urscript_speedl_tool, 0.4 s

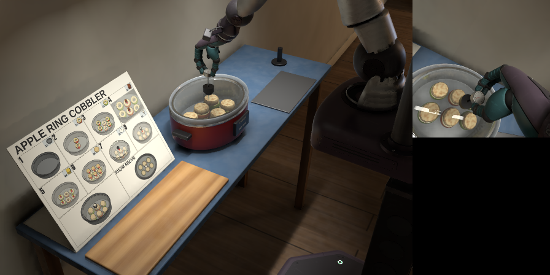R -5 676 1269, 2 100 -1, -73 2 68, 23, tips 16 27 124, 23 65 125, 7 64 125, -10 43 56, -22 42 51. Base. Camera 890, -1 59 81, 100 2 0

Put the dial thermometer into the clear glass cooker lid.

speedl(in_tool([0.000, 0.001, 0.025, 0.00, 0.00, 0.00]), a=5)
rq_move(235)
set_thumb([0.000, 0.000, 0.000])
set_index([0.000, 0.000, 0.000])
set_middle([0.000, 0.000, 0.000])
set_ring([0.000, 0.000, 0.000])
set_little([0.000, 0.000, 0.000])
set_base([0.000, 0.000, 0.000])
